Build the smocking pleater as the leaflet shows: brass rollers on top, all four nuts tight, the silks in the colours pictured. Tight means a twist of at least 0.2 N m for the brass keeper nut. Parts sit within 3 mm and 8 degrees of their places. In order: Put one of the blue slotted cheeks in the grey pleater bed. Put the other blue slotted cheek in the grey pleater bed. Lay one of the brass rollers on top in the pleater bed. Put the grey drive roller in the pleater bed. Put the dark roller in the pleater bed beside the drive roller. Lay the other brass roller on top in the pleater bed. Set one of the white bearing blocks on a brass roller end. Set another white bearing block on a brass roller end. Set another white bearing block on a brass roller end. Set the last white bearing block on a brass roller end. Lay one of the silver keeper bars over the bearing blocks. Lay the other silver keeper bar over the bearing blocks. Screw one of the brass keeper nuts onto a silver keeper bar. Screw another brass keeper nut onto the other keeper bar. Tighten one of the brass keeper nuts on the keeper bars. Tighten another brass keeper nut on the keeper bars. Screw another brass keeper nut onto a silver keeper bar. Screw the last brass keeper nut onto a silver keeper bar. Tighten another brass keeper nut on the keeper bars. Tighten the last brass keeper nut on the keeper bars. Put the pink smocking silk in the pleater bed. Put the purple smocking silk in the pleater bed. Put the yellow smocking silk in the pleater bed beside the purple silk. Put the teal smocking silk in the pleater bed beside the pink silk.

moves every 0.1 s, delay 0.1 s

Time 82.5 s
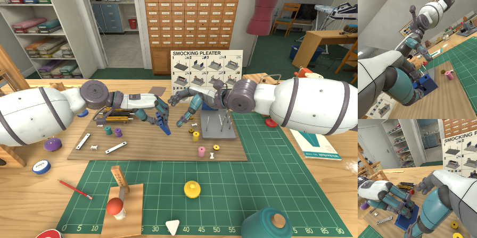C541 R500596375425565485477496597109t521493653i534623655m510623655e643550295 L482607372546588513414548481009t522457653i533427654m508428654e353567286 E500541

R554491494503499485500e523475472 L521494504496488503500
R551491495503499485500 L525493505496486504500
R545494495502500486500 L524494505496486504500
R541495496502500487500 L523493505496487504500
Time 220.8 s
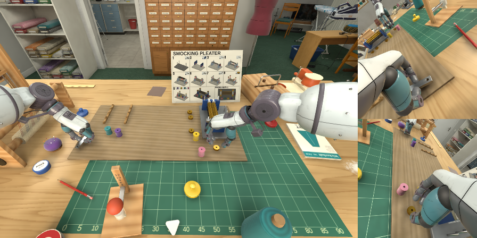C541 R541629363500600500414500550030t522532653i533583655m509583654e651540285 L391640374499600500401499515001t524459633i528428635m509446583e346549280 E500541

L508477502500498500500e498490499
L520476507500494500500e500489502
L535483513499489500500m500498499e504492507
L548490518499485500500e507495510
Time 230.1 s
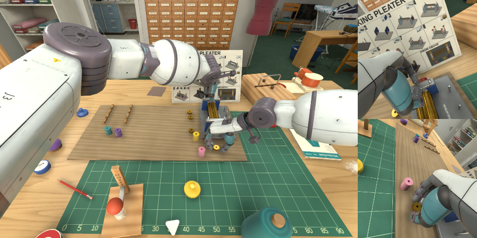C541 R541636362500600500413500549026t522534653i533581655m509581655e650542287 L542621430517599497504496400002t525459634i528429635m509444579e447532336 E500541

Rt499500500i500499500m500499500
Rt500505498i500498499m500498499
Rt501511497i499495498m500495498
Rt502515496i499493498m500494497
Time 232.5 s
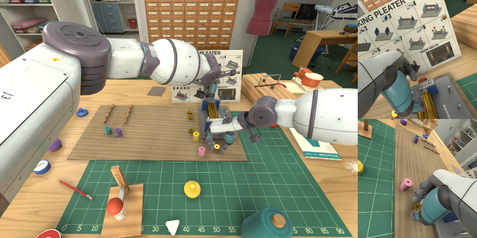C541 R541634362500600500413500549018t521539654i534576654m509577654e650542286 L542619430517599497504496400014t524466633i526418635m509445593e447531336 E500541

R500456503 L475472487500499503500
R500456508500498500500 L463482480500499504500
R502459519499496500500t502511497 L456489476500500505500
R505465533499493499500t502513496i499494498m500494498e490489513 L453491476500500505500e458475491
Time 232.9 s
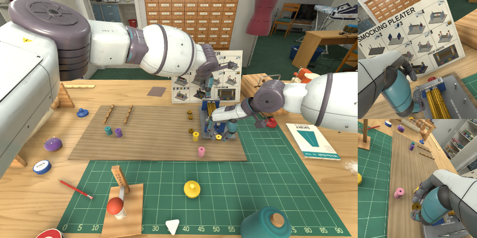C541 R541618364500600501413500549018t521539654i534576654m509577654e651537285 L533610425513599498505497400014t524466633i526418635m509445593e437521335 E500541

R507475544499491499500t502514496m500493498e484494521 L453492475500500506500e460475489
R510485551500489500500i499493498e479501527 L454492474500500506500e461477487
R511492555500488500500t502514496e475507530 L457492475500500506500e463481487
R510494556500488500500e471509533 L461492478499500505500e468483487
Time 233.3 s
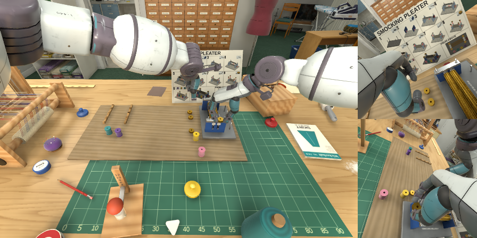C541 R544607379501600500408501538017t522539653i534576654m509577655e646534292 L515606415506600500505499400014t524466633i526418635m509445593e420511330 E500541

R508495556500488500500e467509535 L469494482499500504500e476487488
R508496556500488499500e462509536 L476496488499500503500
R508495557501488499500e457508537 L486497493
R509496557501489499500e451507538 L494498497
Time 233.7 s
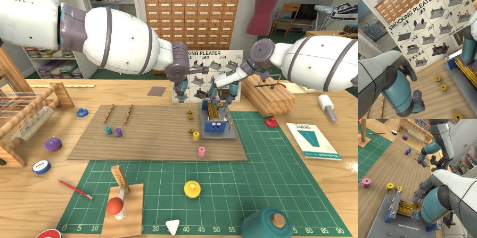C541 R548605402500600500402500521017t522539653i534576654m509577655e633538306 L501603407501600500506500400014t524466633i526418635m509445593e409505325 E500541

R510498553500489499500e447507537 L499501499499500501500
R509500548500490499500e443506535
R506505536501493499500
R503510521501496498500
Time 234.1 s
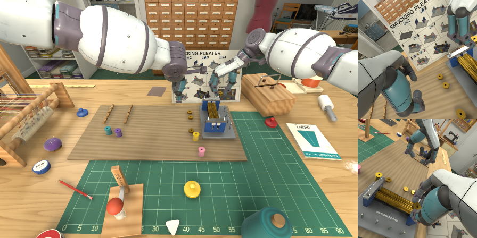C541 R552604423499600499400499506017t522539653i534576654m509577655e612542321 L499603406499600499506499400014t524466633i526418635m509445593e408505325 E500541

R502512507
R501508501
Rt501510498i499495499m500494498
hold
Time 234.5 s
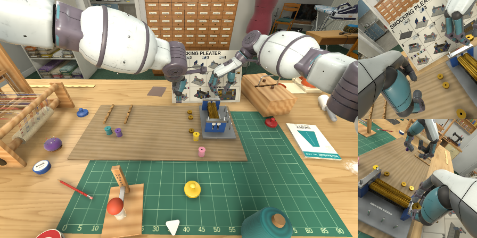C541 R553607429500600500400500502017t522539653i534576654m509577655e603544325 L500603407500600499506499400014t524466633i526418635m509445593e409505325 E500541

hold
Rt501510497
hold
R500501500
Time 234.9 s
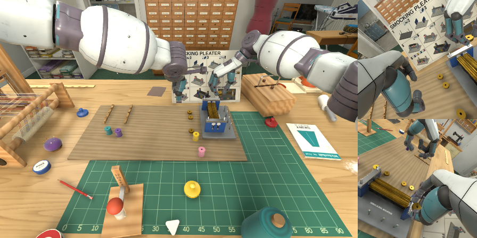C541 R553607429501600500400501502018t522539654i534576655m509577655e603544325 L500603407499600499506499400014t524466633i526418635m509445593e409505325 E500541

R500504501
R500507501
R499508501
R499507501
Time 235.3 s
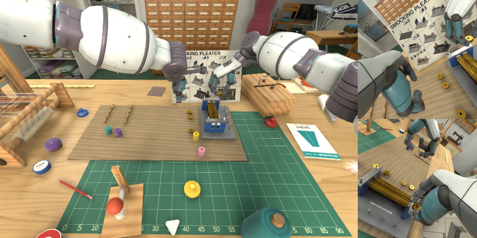C541 R553609429501600500400501502018t522539653i534576655m509577655e602545325 L500603407499600499506499400014t524466633i526418635m509445593e409505325 E500541

R499506501
R500505500
R500504500
hold
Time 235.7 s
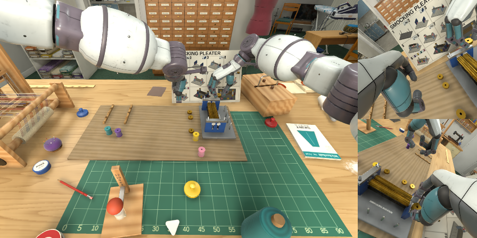C541 R552611429501600500400501502018t522538653i534576655m509577655e602546326 L500603407499600499506499400014t524466633i526418635m509445593e409505325 E500541

hold
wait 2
Lt501503505i499495507m499500505
Lt501515515i500480517m498498524
Lt502533519i501464518m498473550
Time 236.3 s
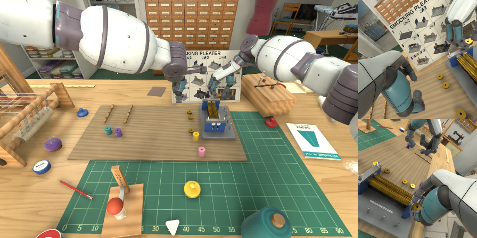C541 R552612429501600500400501502018t522538653i534576655m509577655e602547326 L500603407499600499506499400015t524467634i526416637m509446594e409505325 E500541

Lt500537514i504462510m501434554
Lt497530504i506479502m502436534
Lt496516499i507490499m502457510
Lt497508498i505497499m501479500
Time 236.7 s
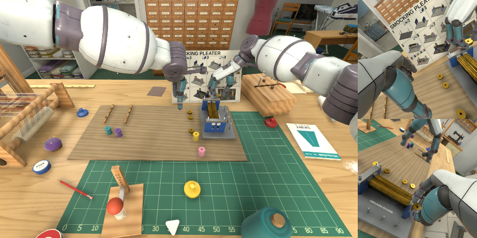C541 R552612429501600500400501502018t522538653i534576655m509577655e602547326 L499603407499600499506499400104t524506654i529373654m508391655e409505325 E500541

hold
hold
hold
L500501499500501500500t500497501i500498500
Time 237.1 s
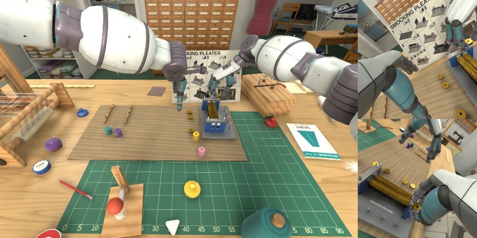C541 R552612429501600500400501502018t522538653i534576655m509577655e602547326 L500603407499600499506499400119t521514652i533374655m509370655e409505325 E500541

L502505497500503500500t500491502i500502500m500504500
L506510493500506500500t500488501i500506500m500507500
L510517488500511500500t500487501i500509500m500510500
L513521485500514500500t500489500i500510500m500511500
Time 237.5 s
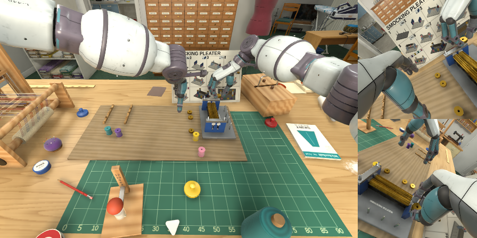C541 R552612429501600500400501502018t522538653i534576655m509577655e602547326 L501605405499600499500499400106t521503654i533378655m509375655e408506325 E500541

L515525482500517500500t500490500i500510500m500511500e497514503
L517528481500518499500t500490500i500510500m500511500e499512503
L518530479500519499500t500489500i500510500m500511500e498514503
R500499500 L517529480500519499500t500490500i500511500m500511500
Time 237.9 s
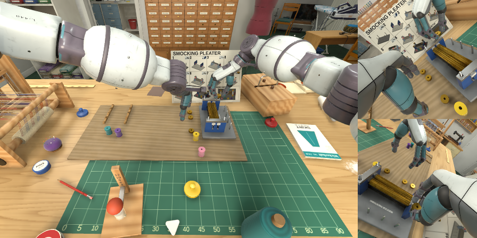C541 R552612429501600500400501502018t522538653i534576655m509577655e602547326 L507614398499600500479499402083t521492654i533390655m509387655e407511326 E500541

L516527482499517499500t500491500i500511500m500511500
L514523485499515499500t500492500i500511500m500511500
L511517489500511500500t500492500i500511500m500511500
L507512491500508500500t500492500i500511500m500511500e503505502
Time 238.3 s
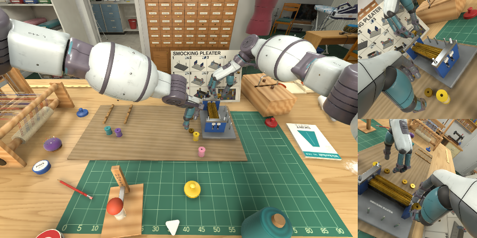C541 R552611429501600500400501502018t522538653i534576655m509577655e602547325 L514626391499600499454499411055t521480654i533405655m509403655e407517327 E500541

L504506495t500491500i500506500m500511500e502502501
Lt500491500i500506500m500505500
L499501500t500496500m500505500
Lt500500499i500502500m500501500
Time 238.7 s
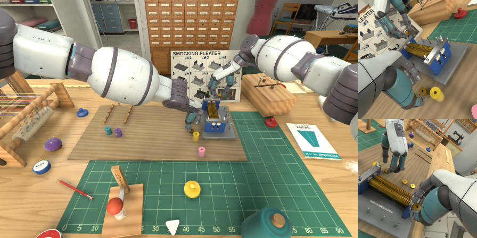C541 R552612429501600500400501502018t522538653i534576655m509577655e602547326 L515628389499600500450499413034t521469654i533415655m509414655e408518328 E500541

Rt500510497i499496499m499494497 Lt500496499i500504499m500504499
Lt500498500i500501500m500501500
L500501500
L500506501500500499500
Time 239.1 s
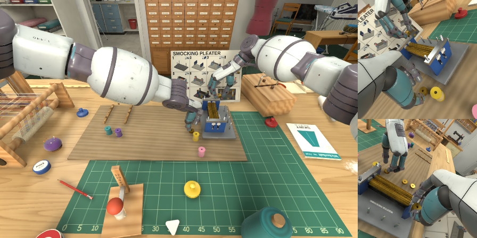C541 R552612429501600500400501502018t522538653i533576655m509577654e602547325 L515628389499600500450499413029t521467653i533418655m509417654e408518328 E500541

L500511502
L500516502
L501515502e501510502
L501514501e502509502
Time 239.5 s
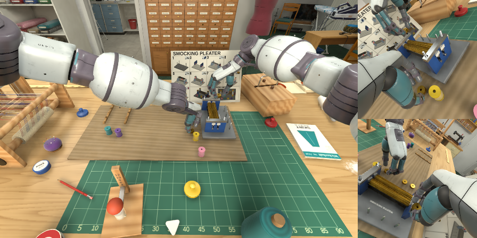C541 R552612429501600500400501502018t522538653i533576655m508577654e602547325 L515633390500600499450499413030t521467653i533417655m509417655e408522329 E500541

L500512500e500507501
Le501505501
L499503500
L500501500501501500500t500498500i500503500m500502500
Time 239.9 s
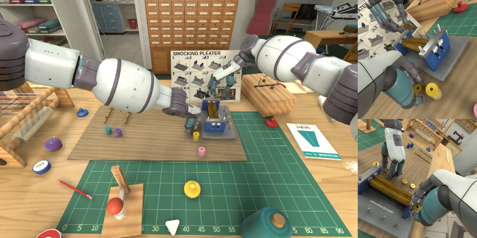C541 R552612429501600500400501502018t522538653i533576655m508577654e602547326 L515637390500600499450500413030t521467653i533417655m509417655e409525329 E500541

Lt500495500i500506500m500506500
Lt500491500i500506500m500509500
Lt500494500i500506500m500505500
Rt499510498m500495498 Lt500497500i500506500m500506500
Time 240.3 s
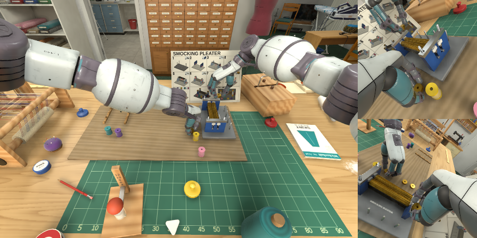C541 R552612429501600500400501502018t522538653i533576655m508577654e602547326 L515637390500600500449500414020t521464654i533422655m509423655e408525329 E500541

Lt500495498i500503499m500502499
Lt501489497i499504498m500504498
Lt502483495i499506497m500505497
L500497501
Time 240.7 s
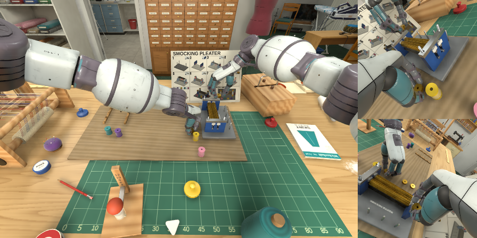C541 R552612429501600500400501502018t521538653i533576655m509577654e602547326 L515637390500600500449500414018t521463654i534424655m509425655e408525329 E500541

L500488501i499508498m499506498
L500476500t501485496m499507497e497481496
L500465499500499500500e499473495
Rt500512497m500494498 L504460498500498500500e499471494
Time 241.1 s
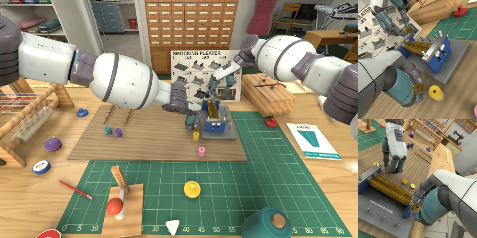C541 R552612429501600500400501502018t522538653i533576655m509577654e602547325 L515632390500600500449500414017t522462653i534423655m509425655e408522328 E500541

Rt500514496i499495498m500493497 L510459498500496500500e505474496
L519460498499493500500t501489497i499506498m500504498e512475498
Rt500511497i500496499m500494498 L528462496499490500500e523475501
Ri500497499 L534466495500488500500
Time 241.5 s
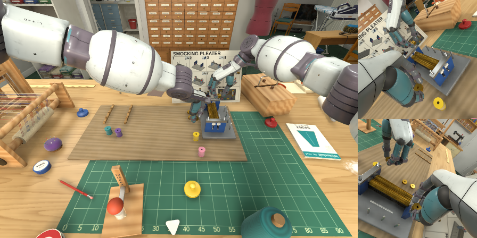C541 R552612429501600500400501502017t521538653i533575654m509577654e602547326 L520614389501600500456500410017t521462653i534424655m509425654e410512327 E500541

L535474495500487500500t501487497i499507498m500506498
L527486497500490501500t501486497i499508498
L515501499500494501500t501485496e520498504
L505509500
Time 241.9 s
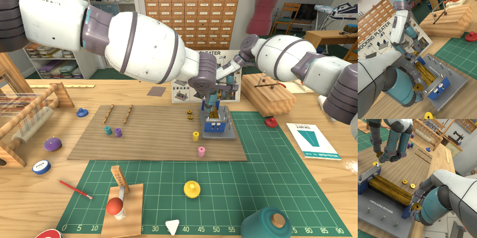C541 R552611429501600500400501502018t521539653i534576654m509577655e602547326 L532605387500600500470500405017t521462653i534424655m509424654e421505329 E500541

L501507500t501490497i499506498m500505498
hold
hold
Lm499505498
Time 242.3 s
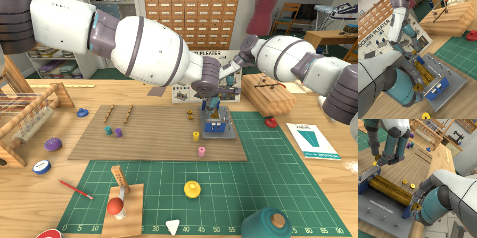C541 R552612429501600500400501502018t521538653i534576654m509577655e602547326 L533608387500600500471500404018t521462653i534424655m510424654e424506329 E500541

hold
hold
L499503500
L499506500
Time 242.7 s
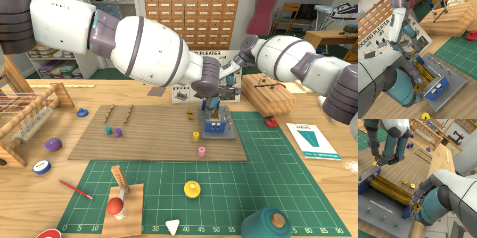C541 R552612429501600500400501502018t521539653i534576654m509577655e602547326 L533608387500600500471500404017t521462653i534424655m509424654e424506329 E500541

Rt501510497 L500508500
L500507501
L500505500
L500504500
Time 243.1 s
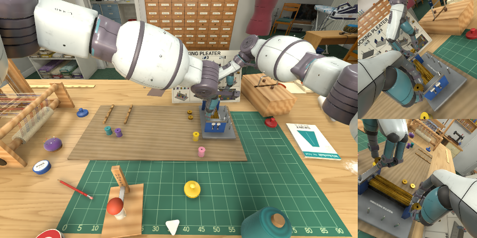C541 R552612429501600500400501502018t522538653i534576654m509577655e602547326 L533611387500600500471500404017t521462653i534424655m509424654e424508330 E500541

hold
L500501500
hold
hold
R500502500 L500502501
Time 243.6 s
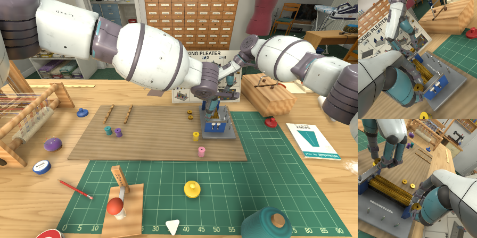C541 R552612429501600500400501502018t522538653i534576654m509577655e602547326 L533612387500600500471500404017t521462653i534424655m509424654e424509330 E500541

R500504501 L501504501
R500505501500503501500 L501505501500503500500t502489497i498506498
R500504501500508501500 L501504501500508500500e498501500
R500502500500515501500t501512497m499494497e523496490 L500503501500515500500e492499498
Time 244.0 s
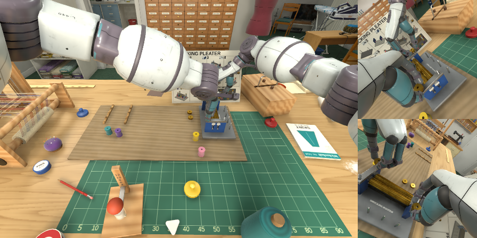C541 R552613429501600500400501503018t522538653i534576654m509577655e602548326 L533613388500600500470500405018t521463653i534424655m509425654e424510331 E500541

R500501500500521500500t501513497i499496499m499493497 L500501501500521500500t502486497i499506498
R500501501500525500500t501515496i499496499 L500501501500525499500t502485496i499507498
R500501501500526501500i499495499m500492497 L500501501500526499500t502484496i499508498m500505498e488500497
R500501501501526501500 L500501501500526500500
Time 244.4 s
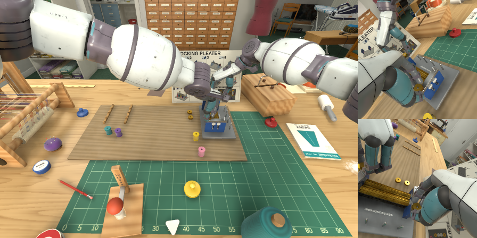C541 R552613429501600499404501529017t522538653i534575654m509576654e612545321 L533613388500600500446500416017t522463653i533424655m509426654e420510330 E500541

R500501501501526501500t501511497i499497499m500494498e522483486 L501501501499526500500t501488497i499506498m500503499
R500502501501526500500t500504499i500499499m500498499 L501501501499525499500t500496499i500502499m500501499e488520502
R500501501501524500500t500499500i500501500m499500500 L501501501500524499500t500501500i500500499m500499500e481536503
R501501500500516500500m500501500 L499501500500516499500i500499500
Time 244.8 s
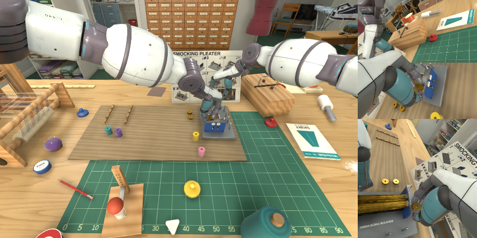C541 R552614430500600499421501562018t522538653i534575654m509576654e620539316 L533614388500600500420500440018t522463653i533424655m509426654e417512330 E500541

R502500499i500501500 L497501500t500501500m500499500
R504500497t500499500i500502500m500502500 L497500498499501500500i500499500m500498500
R504499496t500497500i500503500m500504500 L496500496t500503500i499498500m500496500
R505499495t500494500i499507500m500508500 L494500496t499506500i499494500m500491500
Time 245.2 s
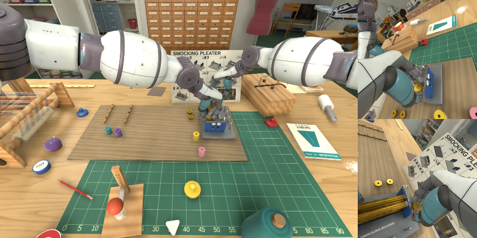C541 R553614429500600499431501572021t522537653i534578654m509578655e623535314 L533613387500600500412500452021t522464653i534421655m509424654e412520330 E500541

R505500495t500491500i499510499m500511499 L493500496t499509500i499490499m500487500
R505500495t500489500i499514499m500514499 L492500496t499510500i500488499m500484500
R506500496t500489500i499515499m500516499 L494499496t500511500i500486499m500483500
R509499500t500490500i499514499m500511500 L498499492t500510500i500486499m500490500
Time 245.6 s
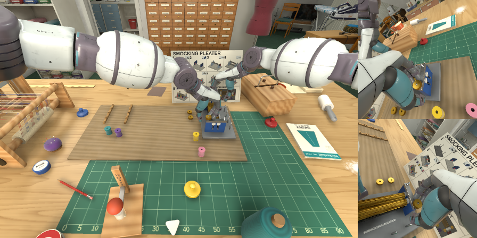C541 R554614427500600499431500572038t522529653i534588654m509588654e625535312 L531613386500600500412500452039t521471654i533411655m509412654e410519329 E500541

R512500505i500504501m500503501 L503500487i500492499m500497500
R514500507i501498501m500498501 L503501484i501500500
R516501506 L502500483i501505501m500502500
R516501501e505500496 L496500484m500503500
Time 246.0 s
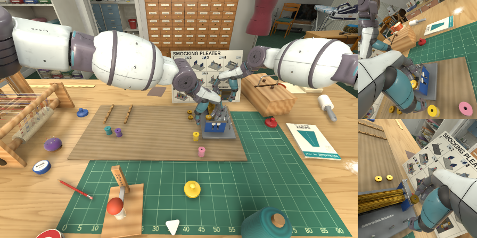C541 R559613428500600499431500572062t521518653i533601655m509600655e626536311 L530613381500600500412500452063t521482653i533397654m509399654e409518328 E500541

R516500495i500496500 L492500486
R512499489i500496500 L486500490m500506500e487494494
R508499485i500495500 L483500495
R502500483i500495500 L481500502m499508499
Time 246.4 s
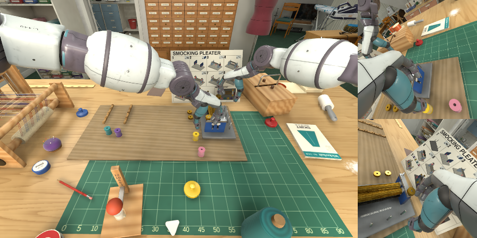C541 R565613427500600500431500572061t521518653i533601655m509598655e628536309 L528613376500600500412500452063t521483653i534402655m510397655e405516326 E500541

R496500483 L481501509
R490500485 L484501515m498505499
R488500488500500500500i501501500 L487502519m498500500
R487502489i501503500 L490503519m498497501
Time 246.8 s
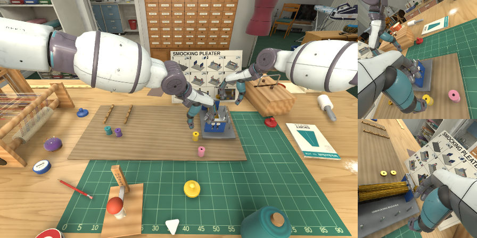C541 R565613421500600500431500572058t522518653i533595655m509598655e633535306 L522613378501600500412501453057t521483653i534402655m510408653e400517325 E500541

R488502489e502493498 L492502518m499496501e499504500
R484502489i500502500e498494501 L495499516m500496501e502504502
R481503492m502506501e495496504 L498499518i499495500m501497500e505504503
R480504500e492499508 L503502518i499494501e509505504
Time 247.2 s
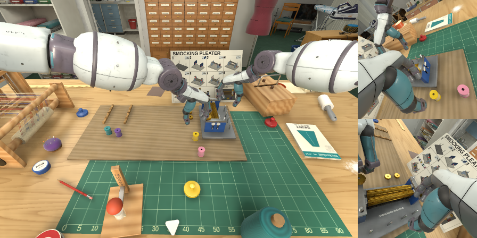C541 R560613417500600501432499573057t522518653i534598655m508594654e634532304 L518613384500600500412500452057t521483654i534407654m508404655e399519325 E500541

R483504507m502508502e489500510 L508502518i499493501
R488504513e487502512 L515503513i500492501
R493503516m500509502e486503512 L518501506i501493500
R499501517e487504511 L518500499
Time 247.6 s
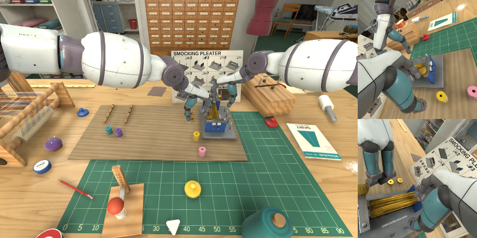C541 R554613417500600500431500572060t522518653i534598655m511598655e632531307 L521613390500600499412500452060t521483654i533401655m509402654e404521327 E500541

R504499516 L516498493i501500499
R507500514m499498499 L513501487i500503500
R509500513m499496499 L510500485i500503500
R512500513m499496499 L508500486
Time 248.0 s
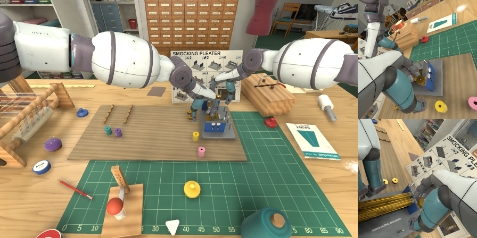C541 R554614424500600500431500572062t522518653i534598655m510603655e627534310 L527614388500600500412500452061t521483653i534399654m509402654e408520328 E500541

R513501512m500497500 L508500485i500502500
R514500509 L506500484
R517500506m500499500 L502500483e499491498
R517500500i499498500 L496501483e494491496
